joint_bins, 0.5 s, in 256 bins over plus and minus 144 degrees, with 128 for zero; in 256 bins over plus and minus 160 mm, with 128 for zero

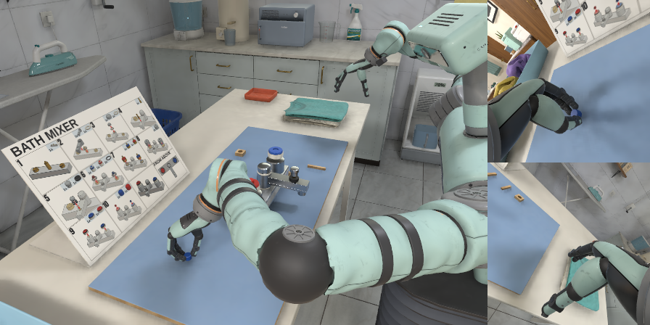R joints 138 132 -96 131 -121 96 -170, 403 -427 189, 0 0 -100, 98 -20 0, 81, tips 13 -10 103, 20 89 104, 6 90 105. L joints 98 71 -80 102 90 -101 129, 618 283 35, 0 0 -100, -77 -64 0, 10, tips 13 -27 104, 20 -49 105, 6 -49 105. Torso joints 129. Base. Camera 264 759 587, 36 -79 -50, -92 -40 -3

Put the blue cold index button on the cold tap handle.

128 128 128 128 128 128 128 255 128 128 128 128 128 128 128 128 128 129 128 128 128 130 126 129 0 128 128 128 128 128 128 128 128 128 128 128 128 128
